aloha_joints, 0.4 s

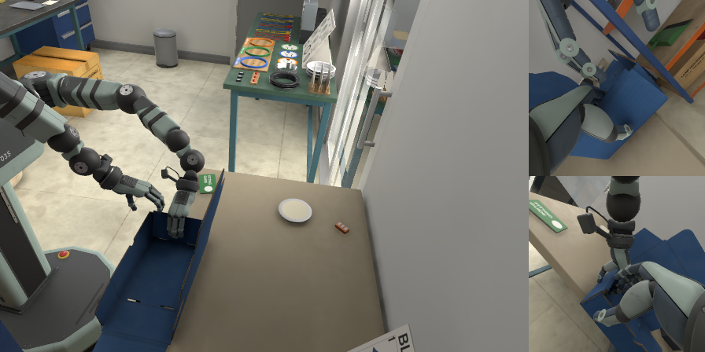R joints 149 -14 24 116 13 18 13, 527 -27 927, 21 4 -98, 96 19 21, 65, tips 12 1 104, 18 78 105, 3 78 105, -11 79 102. L joints 96 9 64 49 23 -46 -105, 609 -29 858, 2 -20 -98, -6 98 -20, 30, tips 13 -19 104, 17 -61 105, 4 -62 105, -10 -61 102. Torso joints 654. Base. Camera 928 -666 1628, -10 77 -62, 98 20 9
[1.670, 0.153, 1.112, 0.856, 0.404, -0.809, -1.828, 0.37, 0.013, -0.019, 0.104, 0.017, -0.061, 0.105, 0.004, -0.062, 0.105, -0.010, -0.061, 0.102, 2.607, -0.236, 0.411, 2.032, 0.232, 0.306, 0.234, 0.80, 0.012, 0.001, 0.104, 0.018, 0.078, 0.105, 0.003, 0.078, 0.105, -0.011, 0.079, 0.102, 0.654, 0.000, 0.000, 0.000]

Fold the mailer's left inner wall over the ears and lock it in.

[1.672, 0.158, 1.113, 0.863, 0.404, -0.807, -1.828, 0.37, 0.012, -0.018, 0.104, 0.017, -0.059, 0.105, 0.004, -0.061, 0.105, -0.011, -0.059, 0.103, 2.606, -0.236, 0.409, 2.033, 0.228, 0.307, 0.233, 0.81, 0.012, 0.000, 0.104, 0.018, 0.078, 0.105, 0.003, 0.078, 0.105, -0.011, 0.079, 0.102, 0.654, 0.000, 0.000, 0.000]
